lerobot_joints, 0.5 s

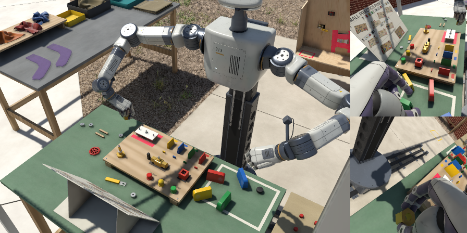R joints 68 77 -94 84 124 -77 -115, 396 -438 916, 0 0 -100, -35 94 0, 22, tips 15 28 124, 23 65 125, 6 65 125, -10 42 56, -22 42 51. L joints 62 73 -59 95 124 -74 -24, 470 301 1100, -38 -32 -87, -65 76 0, 14, tips 15 -26 125, 15 -67 126, 7 -43 74, -10 -40 66, -21 -39 59. Torso joints 789. Base. Camera 1294 532 2013, -61 -44 -65, -57 82 -3
{"right_j1.pos": 67.8, "right_j2.pos": 76.9, "right_j3.pos": -93.8, "right_j4.pos": 84.5, "right_j5.pos": 124.1, "right_j6.pos": -76.6, "right_j7.pos": -115.1, "right_grip.pos": 23, "right_thumb_x.pos": 15.4, "right_thumb_y.pos": 28.1, "right_thumb_z.pos": 124.2, "right_index_x.pos": 23.4, "right_index_y.pos": 65.2, "right_index_z.pos": 125.4, "right_middle_x.pos": 5.8, "right_middle_y.pos": 65.4, "right_middle_z.pos": 125.2, "right_ring_x.pos": -10.0, "right_ring_y.pos": 41.7, "right_ring_z.pos": 56.2, "right_little_x.pos": -21.8, "right_little_y.pos": 41.8, "right_little_z.pos": 50.7, "left_j1.pos": 61.6, "left_j2.pos": 72.5, "left_j3.pos": -59.3, "left_j4.pos": 95.4, "left_j5.pos": 124.0, "left_j6.pos": -73.7, "left_j7.pos": -24.0, "left_grip.pos": 14, "left_thumb_x.pos": 15.2, "left_thumb_y.pos": -26.5, "left_thumb_z.pos": 124.8, "left_index_x.pos": 15.2, "left_index_y.pos": -66.9, "left_index_z.pos": 125.5, "left_middle_x.pos": 6.5, "left_middle_y.pos": -43.3, "left_middle_z.pos": 73.9, "left_ring_x.pos": -10.3, "left_ring_y.pos": -40.0, "left_ring_z.pos": 65.9, "left_little_x.pos": -21.2, "left_little_y.pos": -39.1, "left_little_z.pos": 59.4, "t1.pos": 788.9, "forward.pos": 0.0, "left.pos": 0.0, "turn_left.pos": 0.0}

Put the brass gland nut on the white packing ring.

{"right_j1.pos": 76.1, "right_j2.pos": 72.5, "right_j3.pos": -93.3, "right_j4.pos": 93.7, "right_j5.pos": 123.0, "right_j6.pos": -72.4, "right_j7.pos": -93.5, "right_grip.pos": 8, "right_thumb_x.pos": 17.1, "right_thumb_y.pos": 45.1, "right_thumb_z.pos": 118.6, "right_index_x.pos": 22.7, "right_index_y.pos": 56.4, "right_index_z.pos": 123.3, "right_middle_x.pos": 6.3, "right_middle_y.pos": 57.0, "right_middle_z.pos": 122.3, "right_ring_x.pos": -10.0, "right_ring_y.pos": 43.7, "right_ring_z.pos": 55.2, "right_little_x.pos": -21.5, "right_little_y.pos": 41.9, "right_little_z.pos": 50.3, "left_j1.pos": 61.7, "left_j2.pos": 72.5, "left_j3.pos": -59.3, "left_j4.pos": 95.4, "left_j5.pos": 124.0, "left_j6.pos": -73.8, "left_j7.pos": -23.9, "left_grip.pos": 14, "left_thumb_x.pos": 15.0, "left_thumb_y.pos": -26.3, "left_thumb_z.pos": 124.7, "left_index_x.pos": 15.1, "left_index_y.pos": -66.8, "left_index_z.pos": 125.5, "left_middle_x.pos": 5.7, "left_middle_y.pos": -43.5, "left_middle_z.pos": 73.5, "left_ring_x.pos": -10.4, "left_ring_y.pos": -39.9, "left_ring_z.pos": 65.9, "left_little_x.pos": -21.5, "left_little_y.pos": -39.1, "left_little_z.pos": 59.5, "t1.pos": 788.1, "forward.pos": 0.0, "left.pos": 0.1, "turn_left.pos": 0.0}
